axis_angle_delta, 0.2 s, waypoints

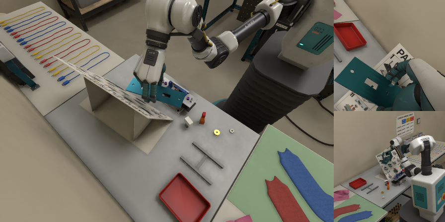R 642 -325 230, 1 1 -100, 94 33 1, 52, tips 15 14 124, 24 81 126, 7 81 125, -10 43 56, -22 42 51. Base. Camera 857 -106 630, -39 -31 -87, -65 76 2

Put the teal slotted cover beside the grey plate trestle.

position: 0.1 1.1 1.3; gripper: 3.7; thumb: 0.3 2.6 -0.5; index: -0.2 -1.4 -0.2; middle: -0.1 -1.2 -0.2; ring: 0.0 0.0 0.0; little: 0.0 0.0 0.0
base: 0.0 0.0 0.0
